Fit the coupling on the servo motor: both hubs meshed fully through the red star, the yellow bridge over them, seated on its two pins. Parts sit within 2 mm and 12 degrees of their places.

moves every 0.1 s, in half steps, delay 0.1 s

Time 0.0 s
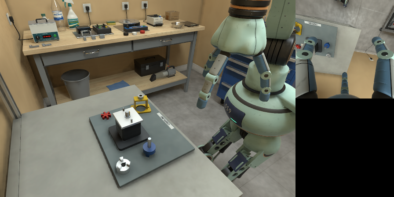C534 R544552334500600500519500402142t500418647i571541647m429541647e598470399

hold
B505500500
B517500500
B529500500
B533500500
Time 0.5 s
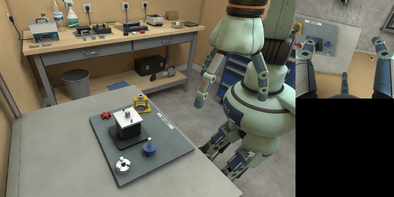C534 R541551334500600500519500402142t500418647i571541647m429541647e595470399

B525500500
hold
hold
hold
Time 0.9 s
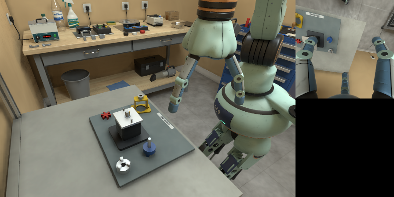C534 R531552332501600500519500402142t500418647i571541647m429541647e585470397

hold
hold
hold
hold
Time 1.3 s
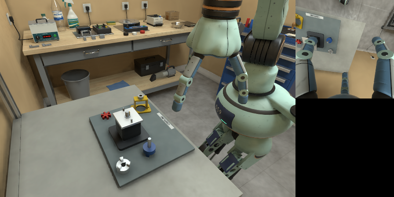C534 R531552332500600500519500402142t500418647i571541647m429541647e585470397

R488514502500504500500
R472532500500512500500
R453550498500530500500
R443562499500550500500t500503500i498499500m502499500
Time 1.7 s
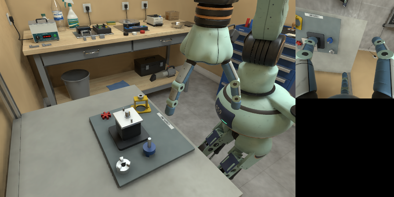C534 R528556332501600500512500401142t500418647i571541647m429541647e583471396

R442566502500562500500t500507502i491495503m509495503
R446562501500566502500t500504500i496498500m504498500
R448558501500570502500t500510499i491495499m509495499
R450556501500572502500t500509499
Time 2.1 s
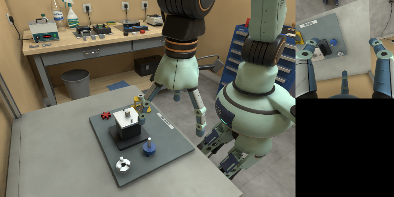C534 R515570332501600500466500406135t500424648i565537648m435537648e574477390

R452552500498570502500t500509499i492495499m508495499
R454552500498570502500t500506500i491495500m509495500
R454552500500570502500t500506500i490494500m510494500
R454552500500570500500t500506500i490494500m510494500
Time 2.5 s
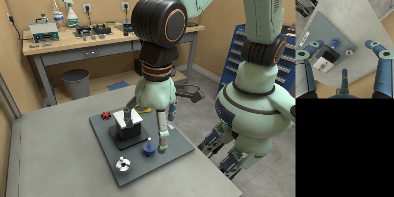C534 R504583332500600500419500441108t500436647i552530647m448530647e563486384

R450556501500570500500t500507500i490494500m510494500
R446560501498570502500t500507500i490494500m510494500
R441564500498566502500t500508500i490494500m510494500
R439566500500562502500t500508500i490494500m510494500
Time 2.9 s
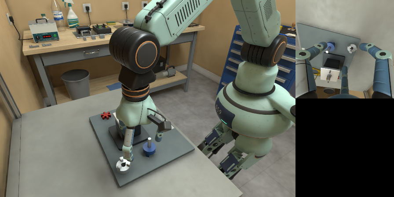C534 R492596332501600500401501489083t500445647i541523647m459523647e554496380

R447558499500542502500t500509500i496498500m504498500
R460546499500524502500t500509500i496498500m504498500
R478528501498510502500t500511500
R494514501t500506499i488493497m512493497
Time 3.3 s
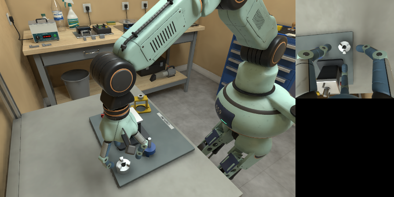C534 R483606332500600500401500512067t500456647i535520647m465520647e547506377

R500506500t500504500i498499500m502499500
Rt500507499i492495498m508495498
Rt500502500i504503501m496503501
Rm496502501
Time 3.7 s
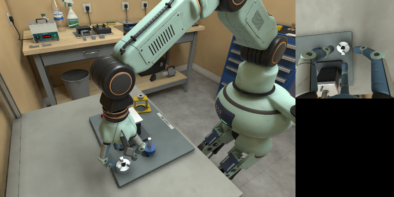C534 R483606332500600500401500511052t500463646i528516646m472516646e547506377

Ri505503501
hold
hold
R504512499i499499500m502499499
R508524499i500499500m501500499
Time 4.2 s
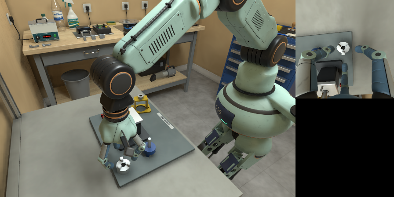C534 R483607332500600500401500511060t500462646i533519646m467519647e546506377

R508536499t500504500i494496499m507496499
R504542499t500503500i498499500m502499500
R502538500t500506499i492496498m508496498
R500528500t500503501i497499501m503498501
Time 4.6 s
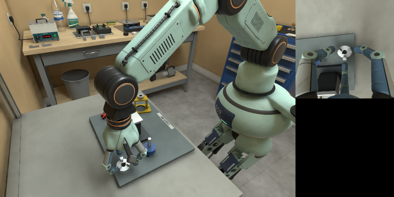C534 R484614332500600500401500511053t500465646i530517646m471517646e545508376

R500514500t500511501i491495501m509495501
R500506500500500500500t500510501i493496501
Rt500506498i493496498m507496498
Rt500512494i482489491m517490491
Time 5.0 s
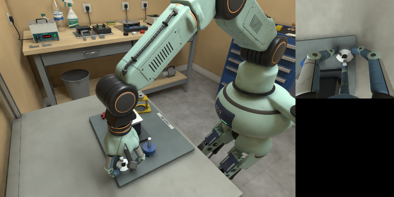C534 R484617332500600500401500511038t500473647i524514647m477513647e545510376

Rt500521489i472483483m527484483
Rt500523489i470483481m529484482
Rt500517492i477487487m521488488
Rt500515494i479488489m519489490
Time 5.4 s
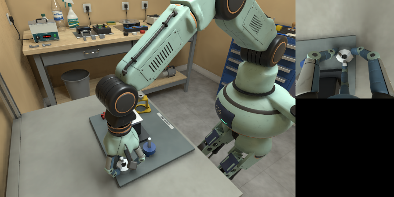C534 R484618332500600500401500511035t500474646i523513646m479512646e545510375

hold
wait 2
R500482500
R500460502500504500500
R501434510500510500500
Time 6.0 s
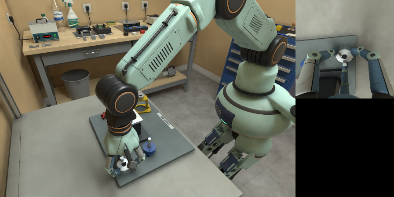C534 R484616332500600500401500511036t500473646i523513646m479512646e545510376

R501418522500518500500t500517492i477486487m521488488
R500414544500524500500t500520491i475485485m524487486
R502424564500528498500t500522489i472483482m527485483
R503434580500530498500t500523489i470482481m528484482
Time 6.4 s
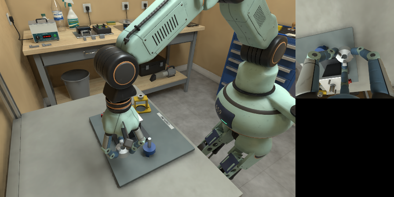C534 R484598339499600500403500526035t500474646i523513646m479512645e551497384

R501444587502530500500
R502454593502528500500
R502466593502522500500
R502482576502514500500
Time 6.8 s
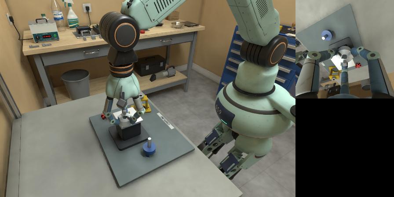C534 R485587358500600500411500546035t500474646i523513646m479512645e556487395

R501496556500508498500
R500506530500504498500
R499510508
R500508500502500500500
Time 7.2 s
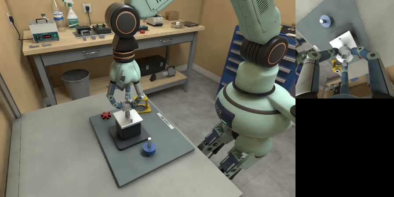C534 R485586368500600499414500551035t500474646i523513646m479512645e557485398

hold
hold
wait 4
R500502500
R500506498500502500500
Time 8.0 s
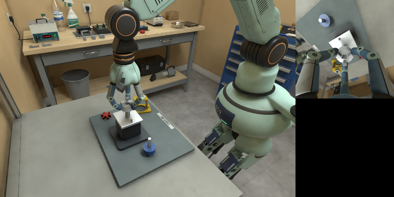C534 R485587368500600500414500551035t500474646i523513646m479512645e556486398

R500508498
R500510498500502502500
R500510500500502502500
R500510500
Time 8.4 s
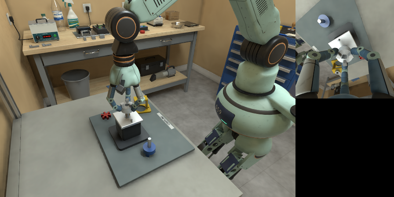C534 R485589367499600500415499552035t500474646i523513646m479512645e556486397

R500510500
R500510500
R500510500
R500510500
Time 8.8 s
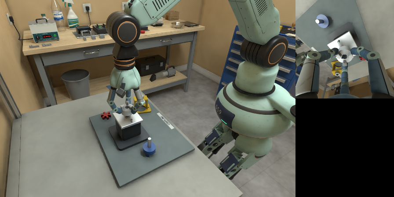C534 R485591367499600500415499552035t500474646i523513646m479512645e555487397

R500510500
R500510500
R500510500
R500510500
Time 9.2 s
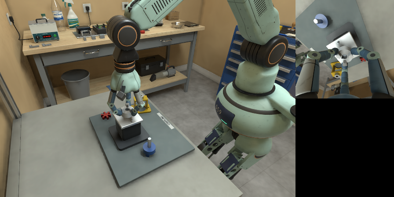C534 R485593367499600500415499552035t500474646i522513646m479512645e554487397

R500510500
R500510500
R500508500
hold
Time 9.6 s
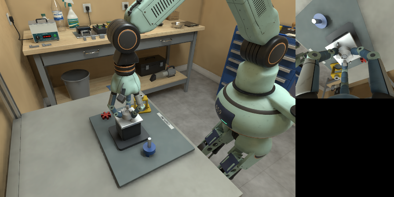C534 R485595368499600500415499552035t500474646i522513646m479512645e554488397

hold
R500508500t500512495i484490492m515492493
Rt500500501i499500500m501500500
Rt500498500i502501500m498501500
R500504500t500496500i503502500m497502500
R500486500500502500500t500490500i509505500m490506500
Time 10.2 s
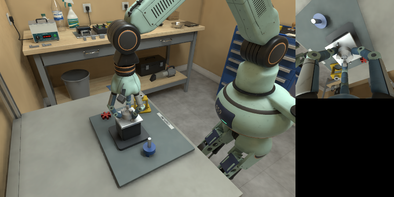C534 R485596368499600500415499552040t500471646i524514646m477513646e553488397

R500466502500504500500t500489500i510505500m489507500
R493450509500508500500t500493500i507504500m492505500
R480442519500512500500t500499500m497502500
R459454538500518498500m499500501
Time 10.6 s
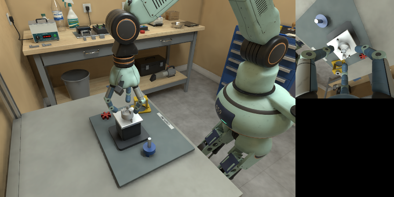C534 R483586370499600500418499557061t500461646i533519646m467519646e556486399

R441478556500524498500t500499501m499500501
R432506568500528500500t500503499i494497499m505497499
R432526568500530500500t500502500i498499500m502499500
R441548558500528500500t500506499i494497499m506496499
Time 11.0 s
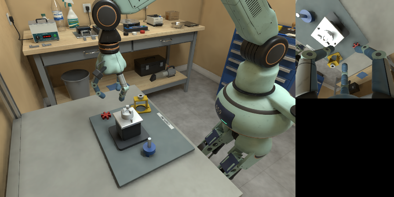C534 R471585381500600500429500570057t500463646i531518646m469518646e550490402

R450564549502528500500t500499501i501500501m499500501
R459576540502524502500t500499501m499501501
R470580530500520502500
R484568516500512502500m499501500
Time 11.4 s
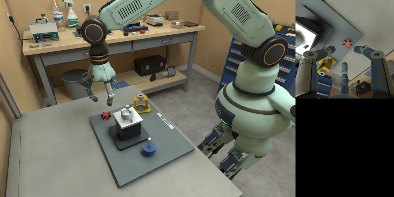C534 R461599391501600500444500583056t500464647i531518647m469518647e540501405

R491552507500506502500
R496532503
R500518502
hold
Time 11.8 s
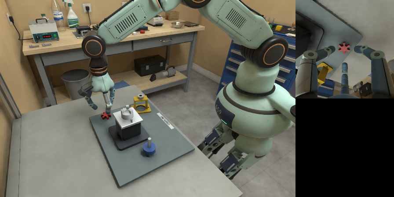C534 R459610393500600500448500585056t500464647i531518647m469518647e535507406

R500502500
hold
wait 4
R500508498
R501518496t500502500i498499500m501499500
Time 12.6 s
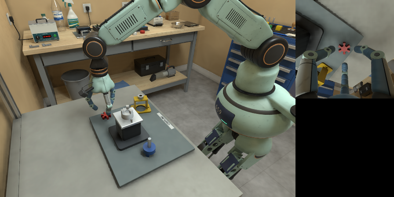C534 R459610393500600500448500585056t500464647i531518647m469518647e535507406

R502526498t500501500i499500500
R500530498t500501500
R500528500
R500520500t500507500i495497500m505497500
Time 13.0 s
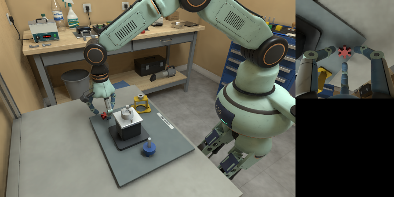C534 R459616392500600500448500585054t500465647i530518647m470517647e534510405

R500510500t500513500i490494500m510494500
Rt500512500i490494500m510494500
Rt500503499i496498499m504498499
Rt500505497i493496496m508496496
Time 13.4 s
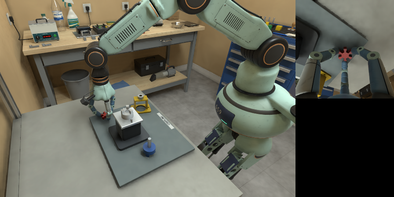C534 R459618392500600500448500585038t500475648i524514647m476514647e533511405

R500502500t500509496i488493494m512493494
Ri487493495m513493495
Rm512493495
hold
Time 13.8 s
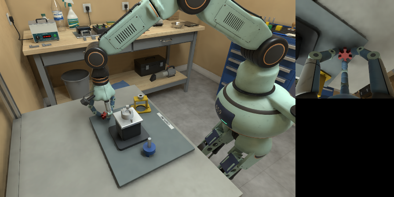C534 R459618392500600500448500585036t500475646i523513646m477513646e533511405

Ri488494495
hold
hold
R502480500500502500500
R503458496
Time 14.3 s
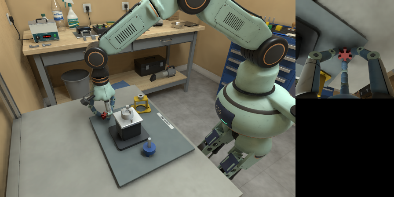C534 R459618392500600500448500585036t500475646i523513646m477513646e533511405

R513432488
R521416479500502500500
R532408467500504500500
R543410456500504498500
